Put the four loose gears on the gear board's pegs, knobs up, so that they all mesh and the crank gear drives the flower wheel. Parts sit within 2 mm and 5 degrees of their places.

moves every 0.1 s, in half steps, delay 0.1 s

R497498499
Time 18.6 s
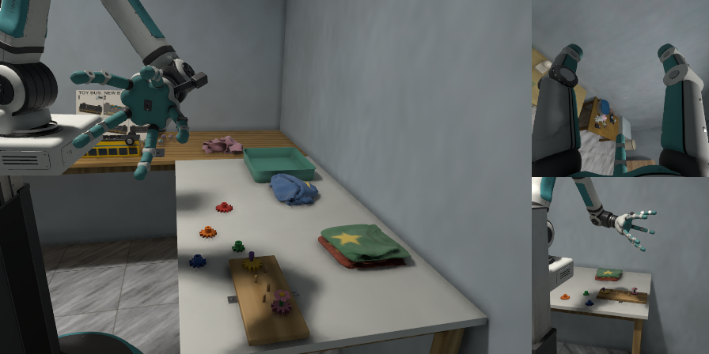C521 R443533394489515402402480508158t500410647i585472647m553573647r447573647l415472647e383448470

Ri502499499l498499499
Ri510497495l490497495
Ri519494489l481494489
Ri518494489l482494489
Ri516495489l484495489
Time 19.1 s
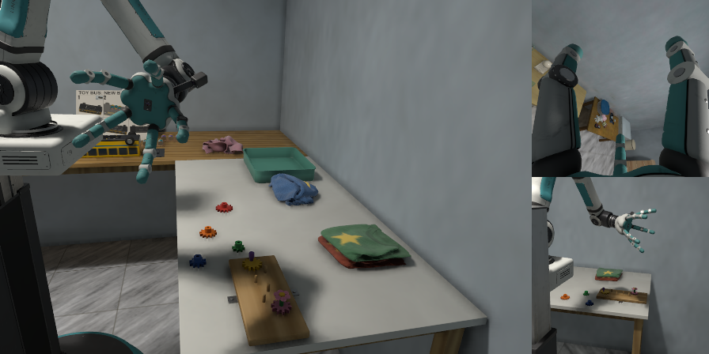C521 R443533394489515402402480508158t500410647i598468640m553573647r447573647l402468640e383448470

Ri512496491l488496491
hold
hold
hold
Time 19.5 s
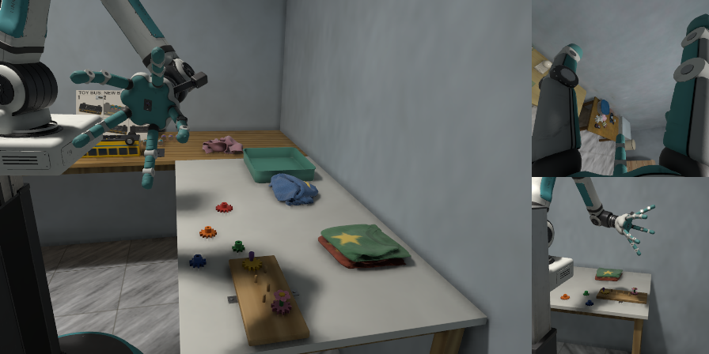C521 R443533394489515402402480508158t500410647i613463629m553573647r447573647l387463629e383448471

R497504499
R497516499e500516500
R499532498e498534501
R498544501e500544500
R498552501e508546499
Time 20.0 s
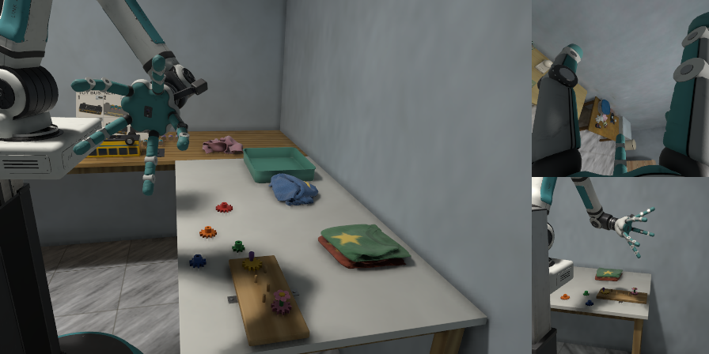C521 R443537394489515402402480508158t500410647i613463629m553573647r447573647l387463629e383452470

R497550499e508544497
R499540498e500540500
R497538499e498540501
R497538499e498540501
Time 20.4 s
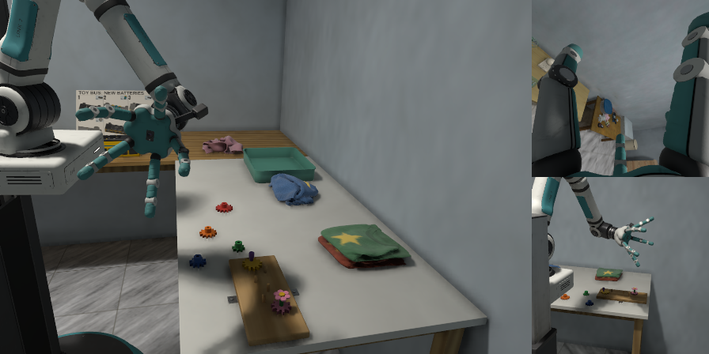C521 R443548394489515402402480508158t500410647i613463629m553573647r447573647l387463629e384462470

R497538499e498540501
R497536499e496540501
R497528499e490538501
hold
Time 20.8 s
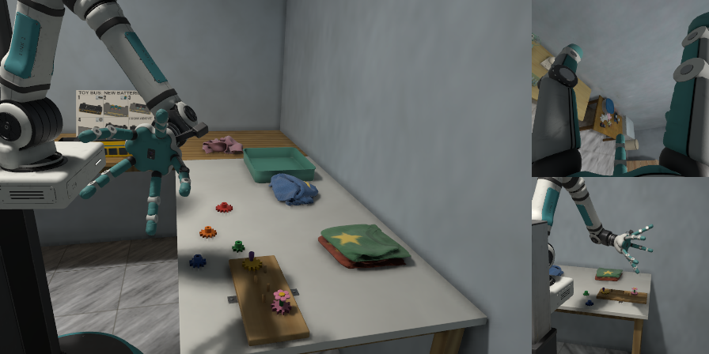C521 R443558394489515402402480508158t500410647i613463629m553573647r447573647l387463629e383473470

hold
hold
hold
hold
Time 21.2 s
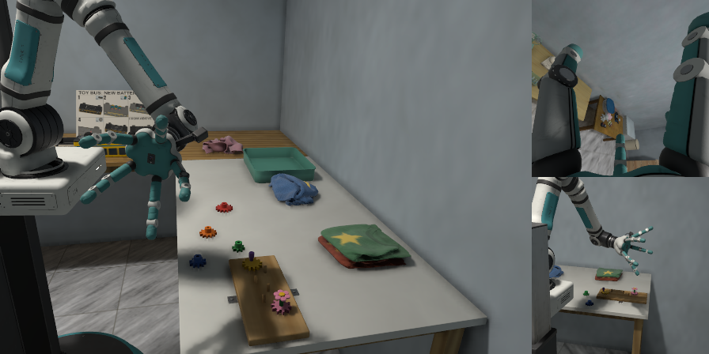C521 R443558394489515402402480508158t500410647i613463629m553573647r447573647l387463629e383473470

R499500504503502497500t500501500m499499500r501499500
R500500513507506496500t500505500m497496500r503496500
R501498521513510494500t500508500m495494500r505494500
R502498525516512490500t500510500m494492500r506492500
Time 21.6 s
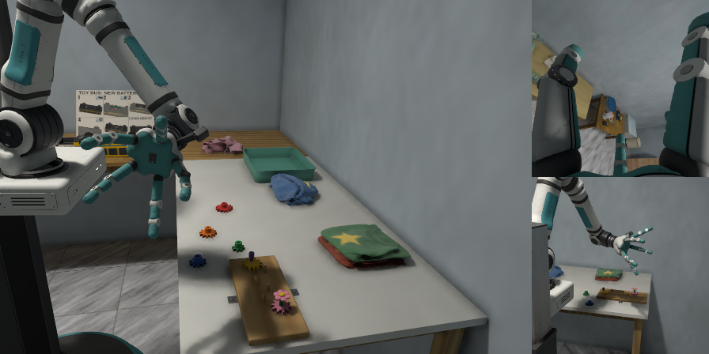C521 R443558396487517402402482510158t500412647i613463629m552571647r448571647l387463629e383473471

R504498530519514487500t500510500m494492500r506492500
R505496539522516484500t500508500m494491500r506492500
R504496543525518481500t500506500m494491500r506491500
R505496545527518480500t500505500m494491500r506491500
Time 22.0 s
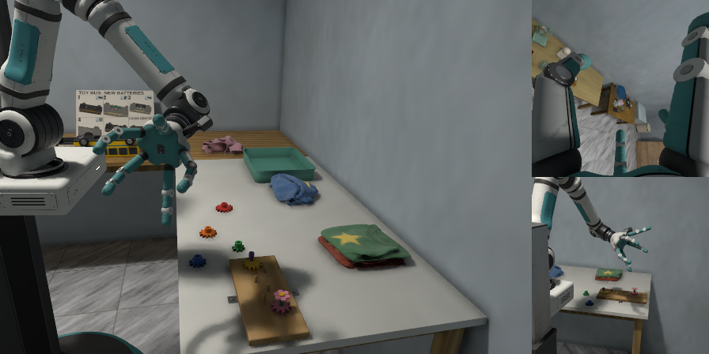C521 R444558404479535409402491519132t500426647i613463629m543559647r457560647l387463629e379472473

R506496542526516478500t500506500m494491500r506491500
R505496540526516478500t500507500m493491500r506491500
R503496539528514478500t500508500m493491500r507491500
R503494539528514476500t500508500m493491500r507491500
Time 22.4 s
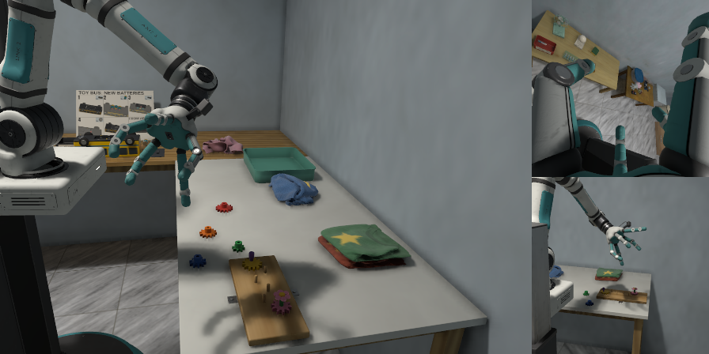C521 R445558414475556421405501530109t500433647i613463629m536549647r464549647l387463629e373471474

R501494540525514475500t500508500m493491500r507491500
R501498540525514475500t500508500m493491500r507491500
R501498540525514475500t500508500m493490500r507490500
R501496540525512475500t500509500m493490500r507490500
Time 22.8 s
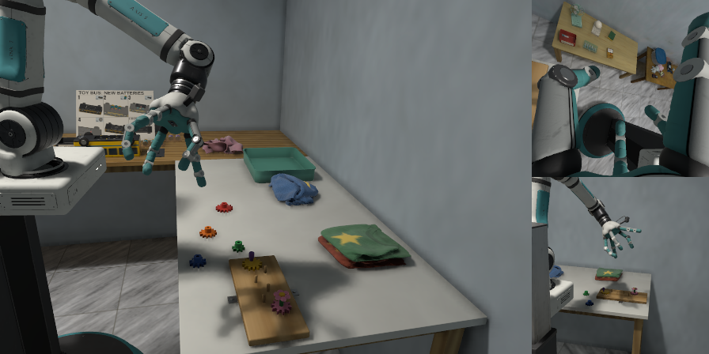C521 R446558423480572433409512540088t500442647i613463629m528540647r471540647l387463629e368470475

R501496540525512475500t500510500m497495500r503495500
R500496538525512475500t500510500m497495500r503495500
R502498537525512475500t500511500
R503498539526512472500t500506500
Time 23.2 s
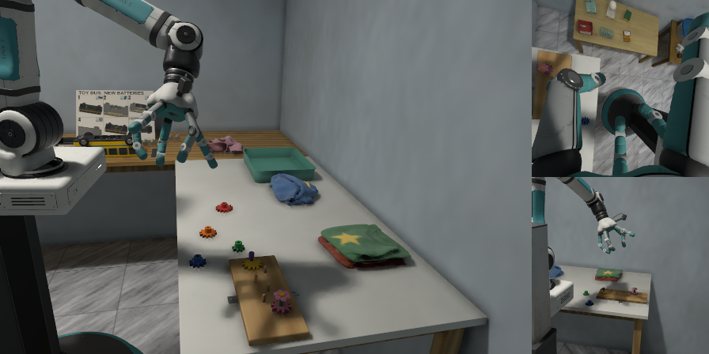C521 R447558434492587451418521552065t500455647i613463629m522530647r477531647l387463629e357469476

R503498541527512474500t500506500
R503500541525512475500t500503499m498498499r502498499
R503506541526514476500t500506498i498501502m497496498r504496498l502501502
R500510544528514478500t500502500i500501500m500501500r501500500l500501500
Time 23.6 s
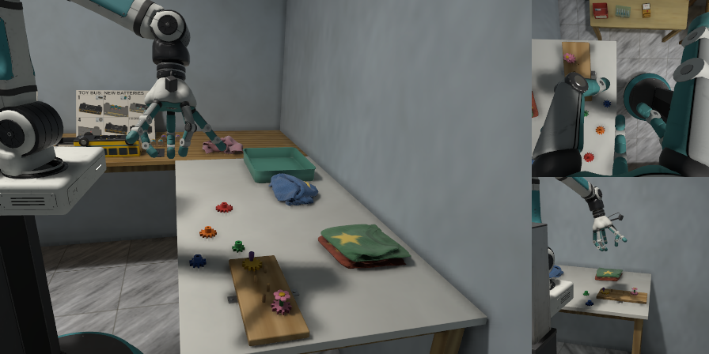C521 R449558442505594467427526563057t500462647i613463629m521529647r478529647l387463629e350469477

R503516546529514480500i500500499r499501500l500500499
R503524547530514482500i501499499l499499499
R504538549528512488500i501499499m501501500l499499499
R503552552524506496500
